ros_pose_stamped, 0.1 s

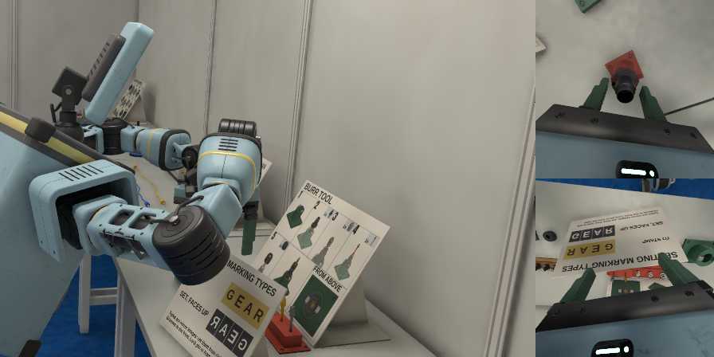R 299 -399 229, 0 0 -100, 0 100 0, 110. L 508 38 89, 0 0 -100, -53 85 0, 55. Camera -438 -1363 634, 63 74 -22, 77 -63 9
right_pose: {position: {x: 0.2994, y: -0.3990, z: 0.2290}, orientation: {x: 0.001, y: 1.000, z: 0.000, w: 0.000}}
right_gripper: {position: 0.1100}
left_pose: {position: {x: 0.5079, y: 0.0384, z: 0.0893}, orientation: {x: -0.275, y: 0.961, z: 0.001, w: 0.001}}
left_gripper: {position: 0.0552}

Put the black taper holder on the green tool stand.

left_pose: {position: {x: 0.5079, y: 0.0384, z: 0.0823}, orientation: {x: -0.276, y: 0.961, z: 0.001, w: 0.002}}
